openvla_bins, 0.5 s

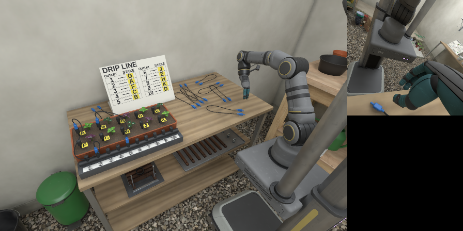R 412 -113 1050, 17 79 59, -24 61 -76, 20, tips 13 23 104, 18 55 105, 4 56 106. Base. Camera 1544, 0 -78 -63

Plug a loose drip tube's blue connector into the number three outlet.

130 155 152 128 128 128 64 128 128 128 128 128 128 128 128 128 128 128 128
